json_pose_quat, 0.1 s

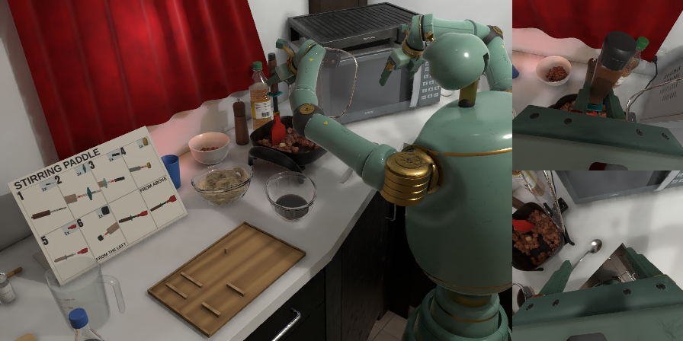R 441 -202 1194, 48 -12 -87, -26 -96 -1, 98. L 749 57 1188, 82 6 -57, 8 -100 0, 26. Base. Camera -498 1090 1801, 69 -51 -51, -63 -77 -8
{"right": {"position": [0.441, -0.202, 1.194], "rotation": [0.029, 0.958, -0.130, 0.254], "gripper": 0.098}, "left": {"position": [0.749, 0.057, 1.188], "rotation": [0.017, -0.887, -0.036, -0.461], "gripper": 0.026}, "base": [0.000, 0.000, 0.000]}

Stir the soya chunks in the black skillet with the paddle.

{"left": {"position": [0.753, 0.033, 1.189], "rotation": [0.002, -0.886, -0.014, -0.464], "gripper": 0.000}}
